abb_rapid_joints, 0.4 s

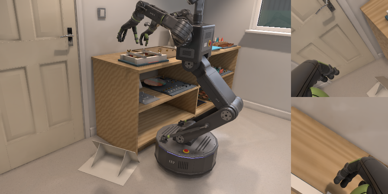R joints 118 34 -115 105 72 -66 91, 541 -119 950, 3 10 -99, 98 -22 1, 40, tips 15 20 125, 24 74 126, 6 75 126, -10 40 66, -22 39 59. L joints 67 121 -38 126 110 -72 14, 283 433 1056, 0 0 -100, -100 0 0, 96, tips 15 12 123, 21 -106 124, 4 -106 125, -13 -107 122, -28 -104 102. Torso joints 323. Base. Camera -586 1580 1254, 50 -78 -37, -83 -55 3
T_ROB_R: MoveAbsJ [117.8,34.0,-114.6,105.0,72.0,-66.3,91.0], vmax, fine, tool0;
T_ROB_R: g_MoveTo 39.8;
T_ROB_R: Set_thumb [14.6,19.7,124.8];
T_ROB_R: Set_index [23.8,73.6,125.6];
T_ROB_R: Set_middle [6.5,75.4,125.6];
T_ROB_R: Set_ring [-10.0,40.2,66.2];
T_ROB_R: Set_little [-21.7,38.7,59.2];
T_ROB_L: MoveAbsJ [66.9,120.9,-38.3,125.5,109.6,-71.7,14.5], vmax, fine, tool0;
T_ROB_L: g_MoveTo 96.0;
T_ROB_L: Set_thumb [15.1,12.0,123.1];
T_ROB_L: Set_index [21.1,-105.7,124.2];
T_ROB_L: Set_middle [4.0,-106.2,125.3];
T_ROB_L: Set_ring [-12.5,-106.9,121.5];
T_ROB_L: Set_little [-28.1,-104.4,102.2];
Set_torso [323.4];
Set_base [0.0,0.0,0.0];

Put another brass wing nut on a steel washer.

T_ROB_R: MoveAbsJ [120.6,51.2,-117.4,113.2,70.4,-65.2,80.6], vmax, fine, tool0;
T_ROB_R: g_MoveTo 28.3;
T_ROB_R: Set_thumb [15.1,24.6,123.9];
T_ROB_R: Set_index [23.2,69.4,125.2];
T_ROB_R: Set_middle [6.4,68.4,124.5];
T_ROB_R: Set_ring [-10.0,40.2,66.1];
T_ROB_R: Set_little [-21.5,38.7,59.2];
T_ROB_L: MoveAbsJ [66.9,120.9,-38.4,125.5,109.6,-71.6,14.4], vmax, fine, tool0;
Set_base [0.1,0.1,0.0];
